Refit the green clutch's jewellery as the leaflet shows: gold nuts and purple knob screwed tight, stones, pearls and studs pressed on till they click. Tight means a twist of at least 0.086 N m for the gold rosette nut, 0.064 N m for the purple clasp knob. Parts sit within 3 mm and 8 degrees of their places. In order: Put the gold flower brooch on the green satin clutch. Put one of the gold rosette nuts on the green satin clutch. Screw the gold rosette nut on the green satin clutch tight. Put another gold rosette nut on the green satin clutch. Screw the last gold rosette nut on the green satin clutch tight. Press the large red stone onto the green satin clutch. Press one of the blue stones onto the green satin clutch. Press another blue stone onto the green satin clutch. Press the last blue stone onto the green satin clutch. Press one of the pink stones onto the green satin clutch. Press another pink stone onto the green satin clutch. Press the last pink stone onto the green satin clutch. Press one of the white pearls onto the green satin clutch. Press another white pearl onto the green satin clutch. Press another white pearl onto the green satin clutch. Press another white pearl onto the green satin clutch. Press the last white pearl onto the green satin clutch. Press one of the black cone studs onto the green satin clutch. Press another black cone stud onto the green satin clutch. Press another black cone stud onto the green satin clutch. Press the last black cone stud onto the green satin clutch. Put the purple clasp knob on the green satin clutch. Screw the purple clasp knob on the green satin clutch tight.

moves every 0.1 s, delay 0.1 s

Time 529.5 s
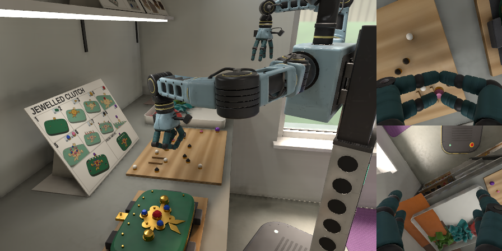C522 R588540577500600499438499422112t519434631i519566631m481566631r481434631e664482566 L485600439512599494450501413000t519506608i519493608m481489610r481510610e525538385

L508493449500493499500e535509476
L508493449499492500500e535507479
L508494449499492500500
L508494448499492500500
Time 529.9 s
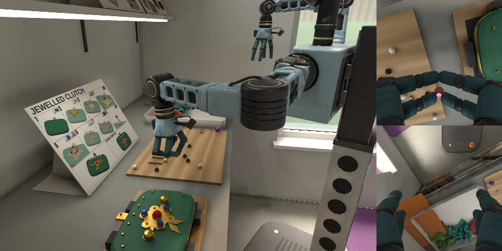C522 R588540577500600499438499422112t519434631i519566631m481566631r481434631e664483565 L487598422513599495457501410000t519506608i519493608m481489610r481510610e537540376

L507495447499492500500
L507496446499492500500
L507497447499492500500e527504491
L507498448499492500500e527505492
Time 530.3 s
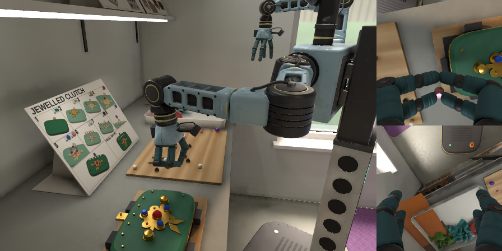C522 R588540577500600499438499422112t519434631i519566631m481566631r481434631e664483566 L489596405514599496466501406000t519506608i519493608m481489610r481510610e548542371

L507499448499492500500e523504494
L507500448499493500500e521502495
L507502447499493500500e519501496
L508504448499493500500e517501497
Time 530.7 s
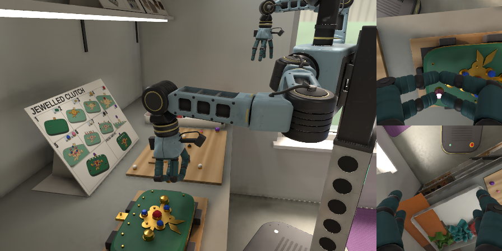C522 R588540577500600499438499422112t519434631i519566631m481566631r481434631e664483566 L491596388514599497474501404000t519506608i519493608m481489610r481510610e556543369

L507507453499493500500
L506511460499494500500
L504515470
L503517479
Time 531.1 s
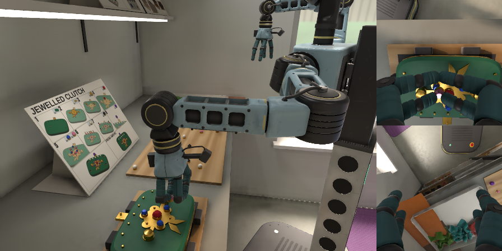C522 R588540577500600499438499422112t519434631i519566631m481566631r481434631e664482566 L493599373515599498481501402000t519506608i519493608m481489610r481510610e561543368

L501516488
L501514494
L501509498
hold
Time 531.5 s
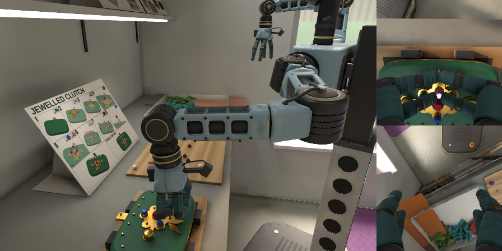C522 R588540577500600499438499422112t519434631i519566631m481566631r481434631e664482566 L493604369515599498482501402000t519506608i519493608m481490610r481510610e561543368

hold
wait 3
L501499501
L501499502
hold
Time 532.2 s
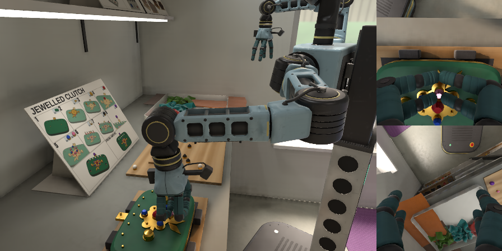C522 R588540577500600499438499422112t519434631i519566631m481566631r481434631e664482566 L493605369515599498482500402000t519506608i519493608m481490610r481510610e561543368

hold
hold
L501500501
L500501501
L500503501
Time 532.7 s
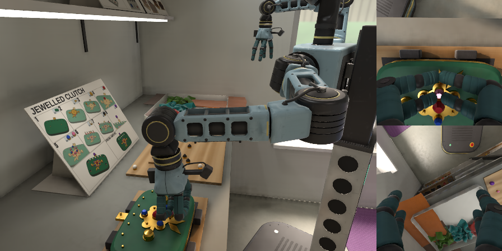C522 R588540577500600499438499422112t519434631i519566631m481566631r481434631e664482566 L493605369515599498482500402000t519506608i519493608m481490610r481510610e561543368

L500504500
L501504500
hold
hold
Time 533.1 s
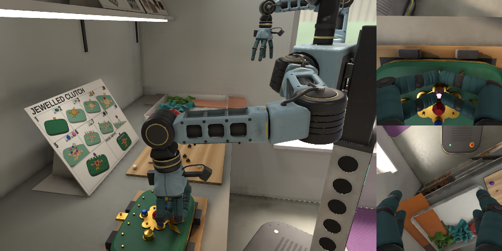C522 R588540577500600499438499422112t519434631i519566631m481566631r481434631e664482566 L493607369515599498482500402000t519506608i519493608m481490610r481510610e561543368

hold
L501500500
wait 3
L501501501t500498498i500503497m500506495r500494495e500504500
L501502501m500507495r500493495
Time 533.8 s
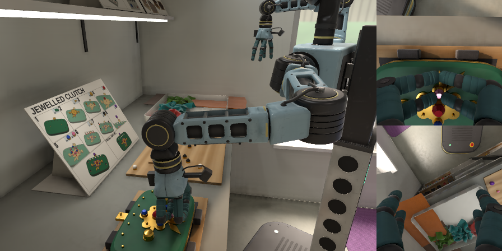C522 R588540577500600499438499422112t519434631i519566631m481566631r481434631e664482566 L493607369515599498482500402000t519506608i519493608m481490610r481510610e561543368

L501503501
L501504500i500503498
L502504500t500498499
L502505500
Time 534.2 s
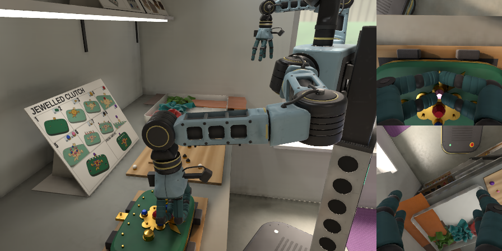C522 R588540577499600499438499422112t519434631i519566631m481566631r481434631e664483565 L493608369514599498482500402000t519506607i519494607m481490609r481511610e561544368

hold
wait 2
L501502500
L501500500
L501498500
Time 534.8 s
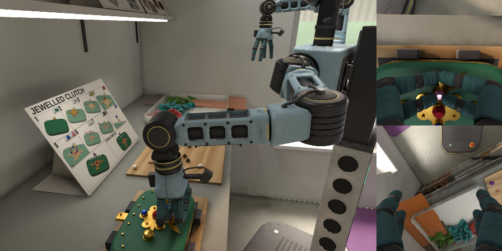C522 R589540578500600499438499422112t519434631i519566631m481566631r481434631e664483565 L493608370514599498482500402000t519506608i519494607m481490609r481511609e561544368

L501497500
L502495501
L502494501
hold
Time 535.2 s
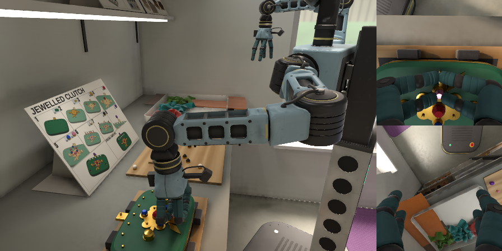C522 R588540577500600499438499422112t519434631i519566631m481566631r481434631e664483565 L493607369515599498482500402000t519506608i519494607m481490609r481511610e561544368

hold
Lt500499500i500502499m500502499r500497498
Lt500498500i500503499m500502500r500498499
Lt500498499i500504498m500503499r500497498
Lt500497498r500496498
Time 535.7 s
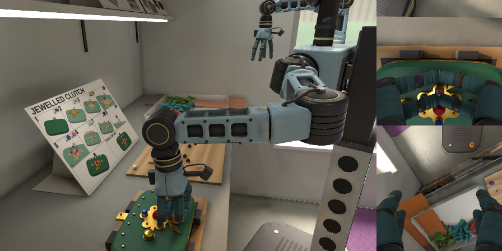C522 R588540577500600499438499422112t519434631i519566631m481566631r481434631e664483565 L493606370515599498482500402000t519506608i519494608m481494607r481507607e561544368

L501496501t500499499i500503498m500502499r500498499
L501489503t500505500i500497499m500496500r500504500
L501483511500501500500t500511501i500490501m500489502r500510501
L500480521500504500500t500512501i500488501m500488502r500512501
L499481535500509500500e495500501
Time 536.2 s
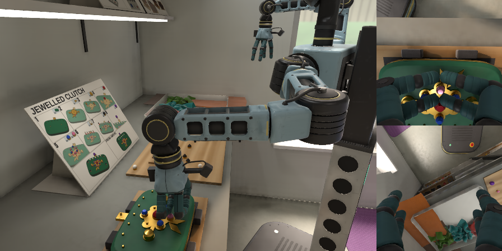C522 R588540577500600499438499422112t519434631i519566631m481566631r481434631e664483565 L493604370515599498482500402003t519510608i519491608m481491608r481510608e562543368

L499483548500515500500e491501502
L498486557501519500500e486501503
L498490561501522500500e480498504
L497493562501523500500e476498505
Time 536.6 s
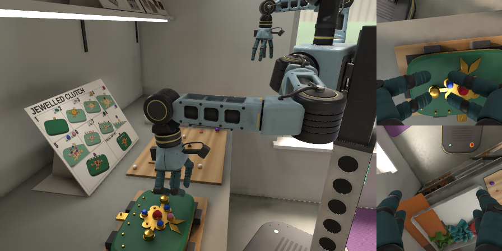C522 R588540577500600499438499422112t519434631i519566631m481566631r481434631e664482566 L492598384514599495469500405021t519519609i519482609m481482609r481519609e559543369

L497496562501523500500e472497507
L496497563501523500500e468497509
L496500563501523500500
L497502563500524499500
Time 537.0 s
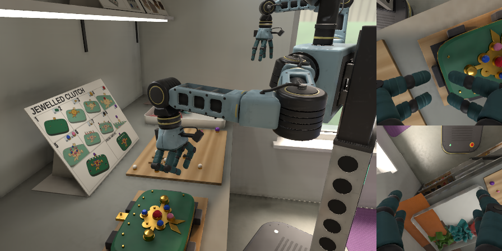C522 R588540577500600499438499422112t519434631i519566631m481566631r481434631e664483566 L491596404512599492446500416021t519519609i519481609m481481610r481519609e551542370

L497503563501524499500
L496503563501524500500
L494503563501523500500
L494504563501523500500
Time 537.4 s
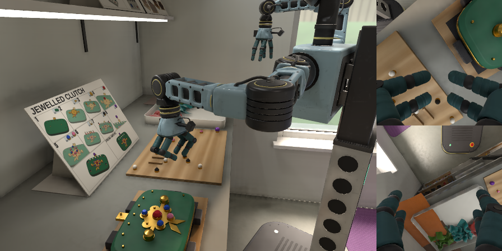C522 R588540578500600499438499422112t519434631i519566631m481566631r481434631e664483565 L489597424510599489425500433021t519519609i519481609m481481610r481519609e538540376

L494505563501523500500
L494507563501523500500
L495507563501523500500
Re500499500 L495507564501523501500e462493547
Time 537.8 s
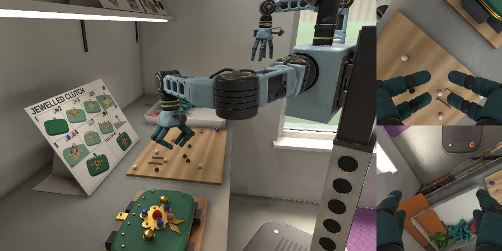C522 R588540578500600500438499422112t519434631i519566631m481566631r481434631e664483565 L487599444508599486411501455021t519519609i519481609m481481610r481519609e523538387

L496509564501524501500
L495510565501524501500
L494511566501523500500
L494513567501523500500
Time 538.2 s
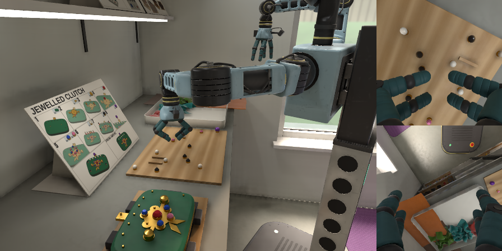C522 R588540578500600500438499422112t519434631i519566631m481566631r481434631e664483565 L485602465504599485402501480021t519519609i519481609m481481610r481519609e511536403

L495515567501523501500
L496518560502522501500
L497520550502519501500
L498522536502514501500
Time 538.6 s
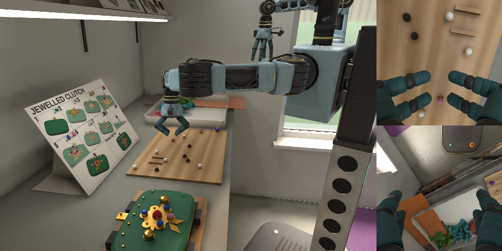C522 R588540578500600500438499422112t519434631i519566631m481566631r481434631e664483565 L483607486501599484400501505021t519519609i519481609m481481610r481519609e504537423

L499522522501509501500
L499518511501504501500
L499511504
hold
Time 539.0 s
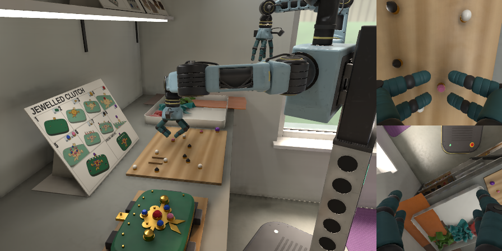C522 R588540578500600499438499422112t519434631i519566631m481566631r481434631e664483565 L482614496498599485402501518021t519519609i519481609m481481610r481519609e502540432

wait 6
L501500499
hold
hold
L500501499
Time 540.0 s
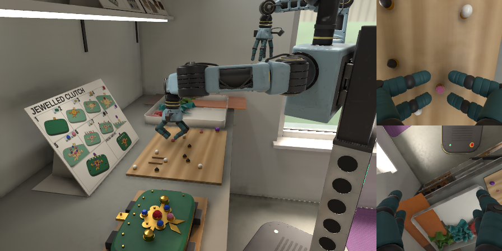C522 R588540578500600499438499422112t519434631i519566631m481566631r481434631e664483565 L482615496498599486402501518021t519519609i519481609m481481610r481519609e502541432

L499503499
L499506500
L500508501
L500508501
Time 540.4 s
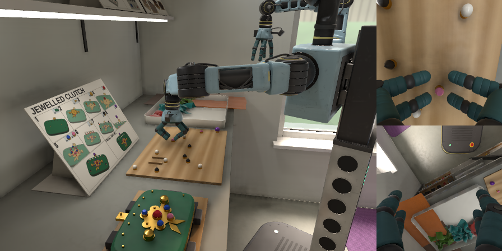C522 R588540578500600499438499422112t519434631i519566631m481566631r481434631e664483565 L481617496498599486402501518021t519519609i519481609m481481610r481519609e503541433

L500507500
hold
hold
hold
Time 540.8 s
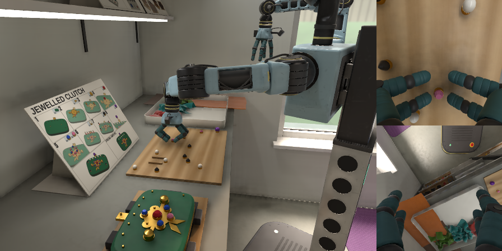C522 R588540578500600499438499422112t519434631i519566631m481566631r481434631e664483565 L481619497498599486402501518021t519519609i519481609m481481610r481519609e503542433

hold
Lt500495500i500505500m500505500r500495500
L501500500
Lt500495500i500505500m500505500r500495500
Lt500495500i500505500m500505500r500495500
Lt500495500i500505500m500505500r500495500
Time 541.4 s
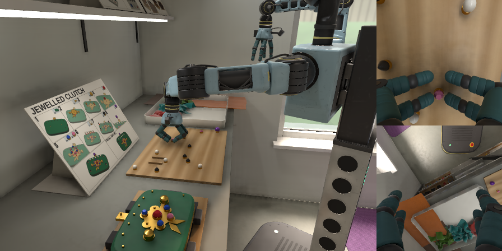C522 R588540578500600499438499422112t519434631i519566631m481566631r481434631e664483565 L481619497498599486402501518012t519514609i519486609m481486609r481515609e503542433

Lt500495500i500505500m500505500r500495500
Lt500495500i500505500m500505500r500495500
Lt500495500i500505500m500500499r500501500
Lt500496500i500505500
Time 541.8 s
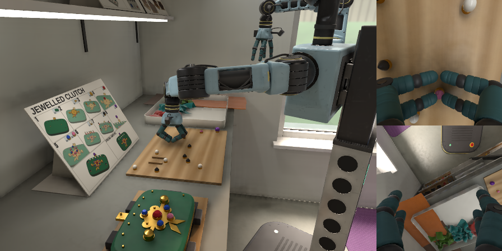C522 R588540578500600499438499422112t519434631i519566631m481566631r481434631e664483565 L481619497498599486402501518001t519508609i519491609m481490610r481511610e503542433

Lt500499498i500501498m500504497r500497497
Li500502497m500506497r500494497
Lt500499497
Lm500505497
Lt500499499
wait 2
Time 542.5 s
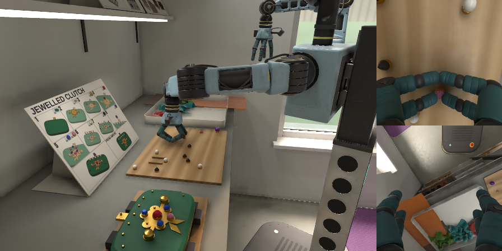C522 R588540578500600499438499422112t519434631i519566631m481566631r481434631e664483565 L481619497498599486402501518000t519506608i519493608m481490610r481511609e503542433

L501498499
L501496499
L501492499
L501490500
L501491500
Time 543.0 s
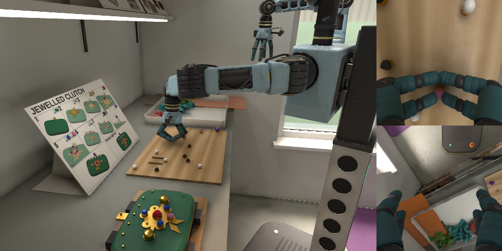C522 R588540578500600499438499422112t519434631i519566631m481566631r481434631e664483565 L481618496498599486402501518000t519506608i519493608m481490610r481511610e503542433

hold
hold
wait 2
L501496497
L501492495
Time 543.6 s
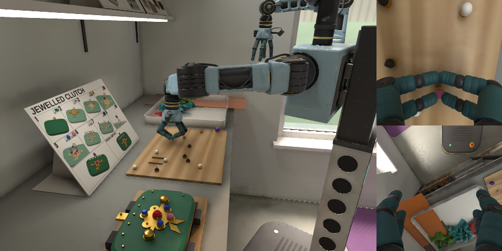C522 R588540578500600499438499422112t519434631i519566631m481566631r481434631e664483565 L481616497498599486402501518000t519506608i519493608m481490610r481511610e503541433

L501489489e500492491
L500487483
L499487474500501500500
L499486467500502500500
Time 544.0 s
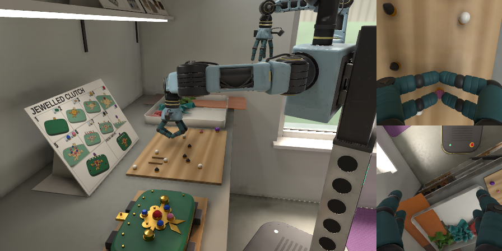C522 R588540578500600499438499422112t519434631i519566631m481566631r481434631e664483565 L481613494498599486402500518000t519506608i519493608m481490610r481511610e503539430

L498486458500504500500
L497486451500505500500
L497487448499506499500
L497487447499507499500
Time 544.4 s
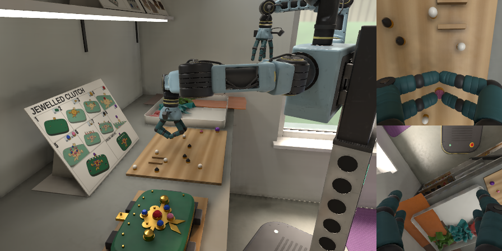C522 R588540578500600499438499422112t519434631i519566631m481566631r481434631e664483565 L480609482497599487402500521000t519506608i519493608m481490610r481511610e505537418

L497487446499507499500
L497488445499507500500
L497489444499506500500
L497489444499506500500
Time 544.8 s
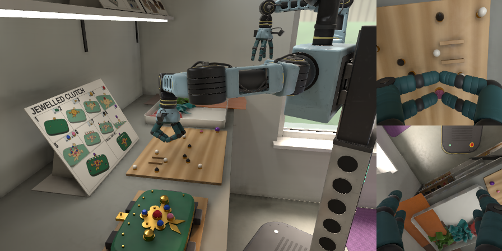C522 R588540578500600499438499422112t519434631i519566631m481566631r481434631e664483565 L479605465496599487404500529000t519506608i519493608m481490610r481511610e511537402

L497490444499506500500
L497492445499507500500
L497493445499507500500
L497493445500506500500
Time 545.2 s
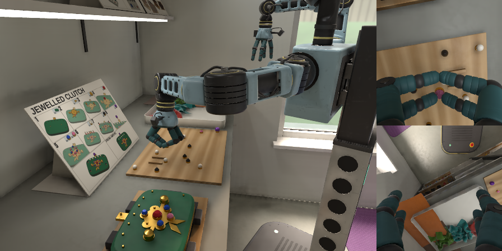C522 R588540577500600499438499422112t519434631i519566631m481566631r481434631e664483565 L478602446495599487407500536000t519506608i519493608m481490610r481511610e521538389

L498493444500506500500
L499492444499506500500e534507476
L499493444499507500500
L498493445499506500500
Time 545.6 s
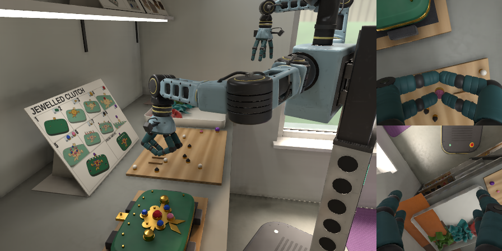C522 R588540577500600499438499422112t519434631i519566631m481566631r481434631e664483565 L477600428494599487409500542000t519506608i519493608m481490610r481511610e532539379

L498495446499506500500
L498495446499506500500
L498495446499507500500e526505489
L498495446499507500500
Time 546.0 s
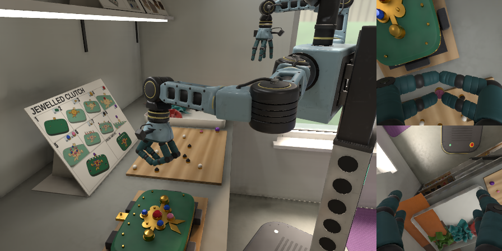C522 R588540577500600499438499422112t519434631i519566631m481566631r481434631e664483565 L476598411493599488413500549000t519506608i519493608m481490610r481511610e542541374

L498495446500506500500
L498496445500506500500
L499496445500506500500
L499498445499506501500e514503496
